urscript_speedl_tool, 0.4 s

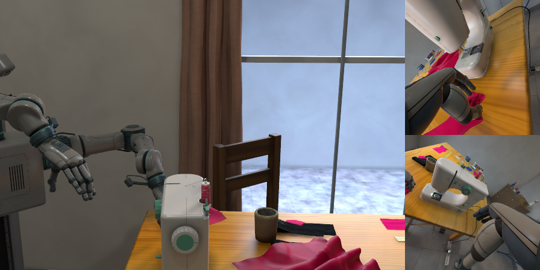R -325 459 1158, 0 100 0, 94 0 -35, 93, tips 15 -10 122, 21 103 119, 4 105 123, -13 105 119, -28 101 98. L -110 694 1425, 2 100 -3, -66 4 75, 34, tips 15 -23 122, 21 -75 123, 4 -69 123, -13 -68 120, -28 -70 108. Camera 1488, 0 26 96, 100 0 0

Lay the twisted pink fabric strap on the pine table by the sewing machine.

speedl(in_tool([0.000, 0.000, 0.000, 0.00, 0.00, 0.00]), a=5) # right
rq_move(0) # right
set_thumb([0.000, 0.000, 0.000]) # right
set_index([0.000, 0.000, 0.000]) # right
set_middle([0.000, 0.000, 0.000]) # right
set_ring([0.000, 0.000, 0.000]) # right
set_little([0.000, 0.000, 0.000]) # right
speedl(in_tool([0.000, 0.016, -0.104, -0.01, 0.01, -0.14]), a=5) # left
rq_move(65) # left
set_thumb([0.000, 0.037, 0.000]) # left
set_index([0.000, -0.032, 0.001]) # left
set_middle([0.000, -0.042, 0.000]) # left
set_ring([0.000, -0.042, 0.000]) # left
set_little([0.002, -0.039, -0.011]) # left
